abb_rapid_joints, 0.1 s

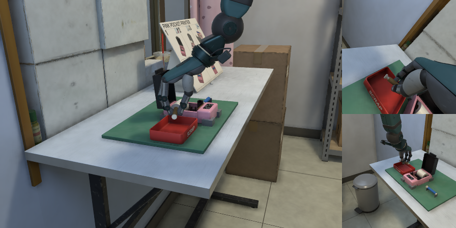R joints -22 95 68 -24 6, 610 244 824, 3 8 -100, 95 30 6, 7, tips 15 38 124, 21 60 125, 4 60 125. Torso joints 936. Camera 332 937 1074, 37 -87 -33, -92 -38 -3
MoveAbsJ [-22.1,95.1,68.0,-23.6,6.1], vmax, fine, tool0;
g_MoveTo 6.8;
Set_thumb [14.5,38.2,124.4];
Set_index [20.5,59.6,125.1];
Set_middle [3.8,60.3,124.9];
Set_torso [936.0];

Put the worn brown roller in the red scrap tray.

MoveAbsJ [-22.6,97.3,65.6,-24.5,6.3], vmax, fine, tool0;
g_MoveTo 0.0;
Set_thumb [16.8,52.1,119.9];
Set_index [20.1,49.9,121.6];
Set_middle [4.3,56.2,123.3];
